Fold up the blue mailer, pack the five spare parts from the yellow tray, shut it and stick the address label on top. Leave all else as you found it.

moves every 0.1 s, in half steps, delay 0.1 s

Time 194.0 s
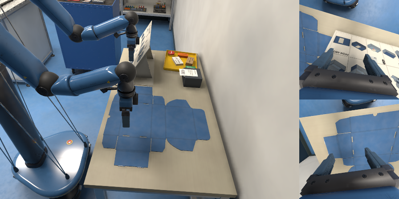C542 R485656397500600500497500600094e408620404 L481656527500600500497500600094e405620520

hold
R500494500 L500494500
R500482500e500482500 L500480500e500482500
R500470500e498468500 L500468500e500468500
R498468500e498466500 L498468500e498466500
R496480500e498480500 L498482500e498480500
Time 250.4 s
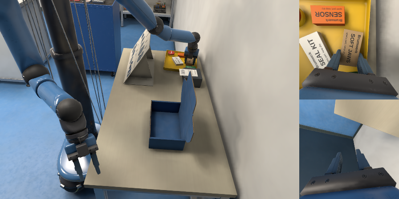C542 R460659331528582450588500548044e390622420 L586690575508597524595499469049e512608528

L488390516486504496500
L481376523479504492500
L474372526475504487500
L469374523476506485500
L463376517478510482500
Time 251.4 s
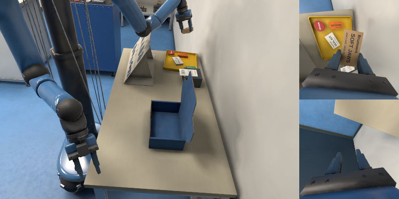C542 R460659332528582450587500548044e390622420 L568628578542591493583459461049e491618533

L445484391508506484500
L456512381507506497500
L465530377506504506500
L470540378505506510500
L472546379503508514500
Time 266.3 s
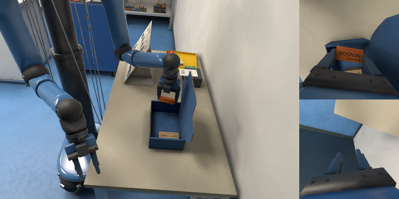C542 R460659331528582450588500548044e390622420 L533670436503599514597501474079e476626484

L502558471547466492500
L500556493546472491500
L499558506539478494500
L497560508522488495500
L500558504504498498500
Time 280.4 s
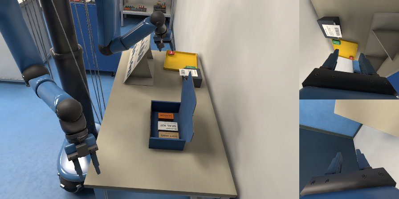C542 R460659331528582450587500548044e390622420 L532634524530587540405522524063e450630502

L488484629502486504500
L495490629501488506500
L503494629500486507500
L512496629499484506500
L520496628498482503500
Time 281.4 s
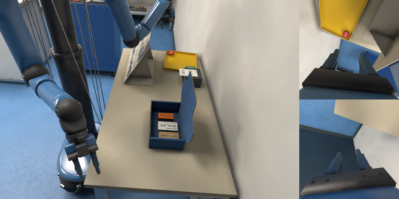C542 R460659331528582450587500548044e390622420 L540630592511592537402516490063e487621530

L537560558476458516500
L528592527477458521500
L527610510484464518500
L529618502493470512500
L531620503500474504500
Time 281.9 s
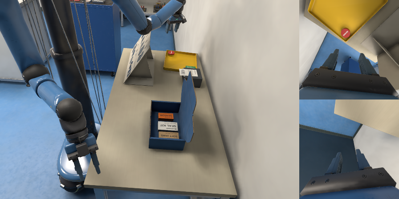C542 R460659332528582450587500548044e390622420 L549652604486597518411496454063e500610540

L530618505506478499500
L523612505509486494500
L515594502507492493500
L509552501505496496500
hold
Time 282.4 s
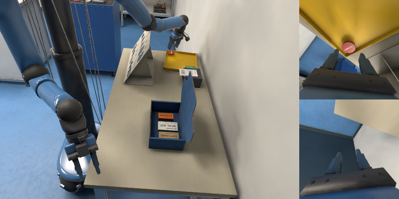C542 R460659332528582450587500548044e390622420 L555680605485597520419499441063e505606542

L500500500
hold
hold
L499504502
L496526502502494501500
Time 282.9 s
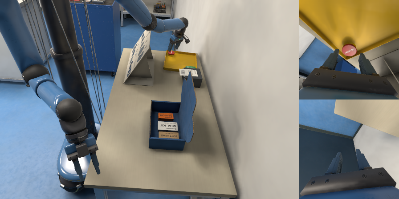C542 R460659331528582450588500548044e390622420 L555681605485597521419500441063e505606542

L493548503503490502500
L497550501503492502500
L500538500
L500520500
hold
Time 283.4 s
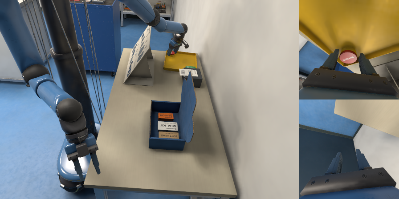C542 R460659331528582450587500548044e390622420 L554692605482596522423500436063e510599546

hold
hold
hold
hold
L500500500500500500460
L500500500500500500460
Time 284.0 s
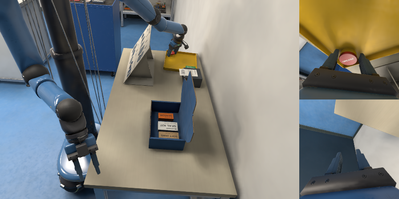C542 R460659331528582450587500548044e390622420 L554692605483596522423500437063e510599546

L500498500500500500460
hold
L500500500500500500490
L500500500500500500490
L500484500500502500490
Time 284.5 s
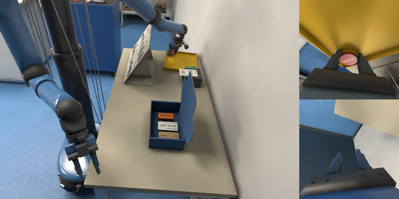C542 R460659331528582450587500548044e390622420 L555692605483596522423500437052e510599546

L497458501499502502500
L494440499
L489420495496502502500
L481396493492506505500
L476378492490512505500
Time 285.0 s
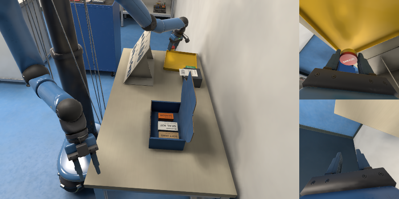C542 R460659331528582450588500548044e390622420 L552673604482596520421498439052e503608541

L473372495493516503500
L471372498500522496500
L473370502508528486500
L474380493514536481500
L471402470523540479500
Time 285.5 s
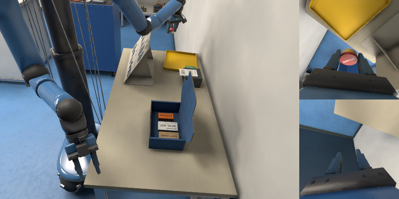C542 R460659332528582450588500548044e390622420 L545638603496596526408507461052e495615537

L470426446526542481500
L471456414523540489500
L472484386519536495500
L475500374514534500500
L478508371511532502500
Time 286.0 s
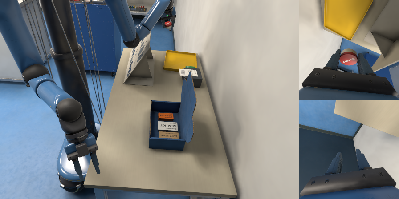C542 R460659331528582450588500548044e390622420 L537627577519589542402521499052e477627516

L481512371505532503500
L485514368502532504500
L491518367501532503500
L493520366497532501500
L499522365493534503500
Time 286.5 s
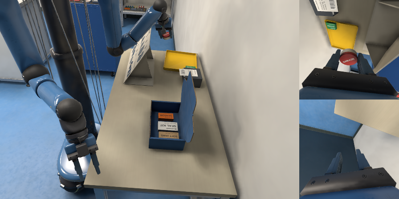C542 R460659331528582450588500548044e390622420 L534631541529588538406519528052e457630502

L504526364492536505500
L506530365494536506500
L506534365493534507500
L502538365492534509500
L498540367494536510500
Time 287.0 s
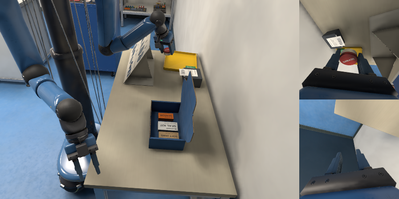C542 R460659331528582450588500548044e390622420 L534639504534591524419516556052e449629504

L495542368495536511500
L492544368497536512500
L489544366499538513500
L488544368502540513500
L487544369502542513500
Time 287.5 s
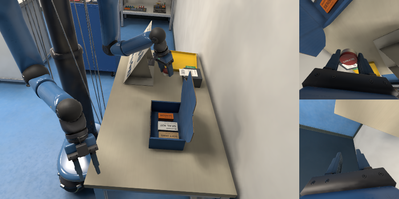C542 R460659331528582450588500548044e390622420 L532651468529595513442507581052e456630503

L490544369504542512500
L491546370505544508500
L493550371504548505500
L495558375501548503500
L497566383500546500500
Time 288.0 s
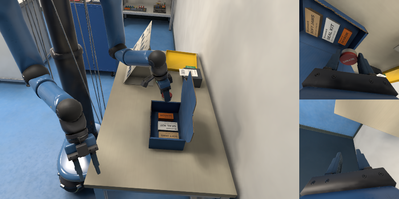C542 R460659331528582450588500548044e390622420 L530665434527596506480500598052e467629491

L498582400499542497500
L501590423499534497500
L500584458498518499500
L500566486
L498536499
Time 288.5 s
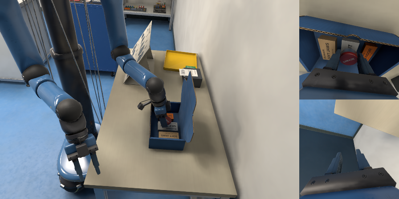C542 R460659331528582450588500548044e390622420 L530686417528596500503499600052e470627484

L499510502498500499500
hold
hold
hold
L500500500500500500510
L500500500500500500509
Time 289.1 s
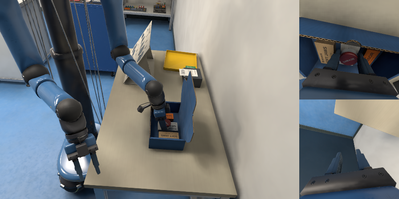C542 R460659331528582450588500548044e390622420 L530687417529596499503500600052e469628485

hold
hold
hold
hold
hold
L502466508
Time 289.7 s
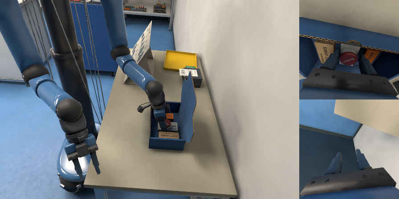C542 R460659331528582450587500548044e390622420 L530688417529596499503500600061e469627485

L505416519
L513398548497500501500
L522412582494498501500
L529430605494496501500
L532440616493496500500
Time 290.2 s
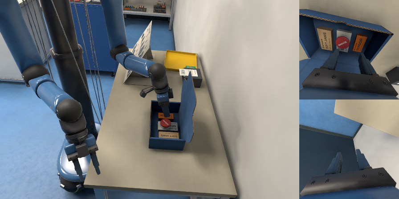C542 R460659331528582450587500548044e390622420 L533667430528596496503504600061e466629493

L531446618494496499500
L531450618494494499500
L531450621495494497500
L530450622494494494500
L530452622494494494500
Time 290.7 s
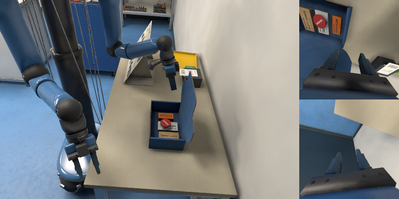C542 R460659331528582450587500548044e390622420 L542652463530595490498511599061e459630502

L532454623495494492500
L532454623496494491500
L530454622496494491500
L531454625496494491500
L531454625496494488500
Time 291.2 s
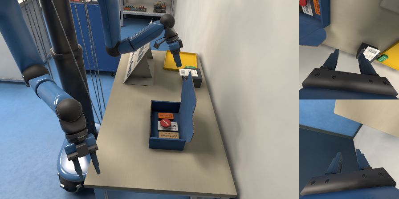C542 R460659331528582450587500548044e390622420 L550640496538591486495517598061e462630502

L528454626497496486500
L528456626497496486500
L530456627497496486500
L529458628497498486500
L529460628498500487500
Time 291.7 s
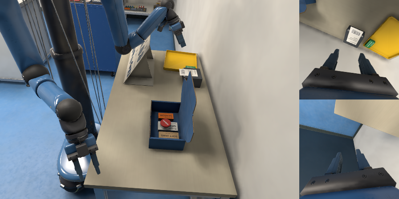C542 R460659331528582450587500548044e390622420 L558627530550585483494522597061e475628512

L530464627497502489500
L535476623497504493500
L542488622496508500500
L548520601497512512500
L556558570498514527500
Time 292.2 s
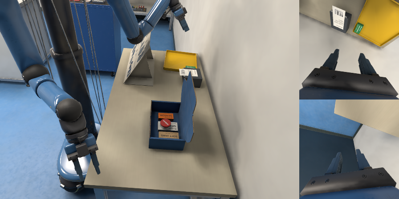C542 R460659331528582450587500548044e390622420 L567621564552582477500527596061e491618534

L557590530503514537500
L549610493511512540500
L539622468517510537500
L529622457522510530500
L522622453526508526500
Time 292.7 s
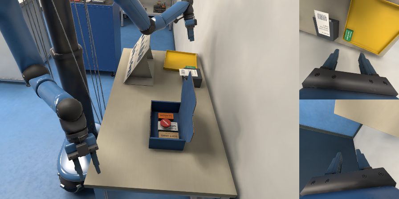C542 R460659332528582450587500548044e390622420 L580649566520596478504521598061e505610533

L516622451527508524500
L513616456525508520500
L509608466520506513500
L506580475515504507500
L501536487
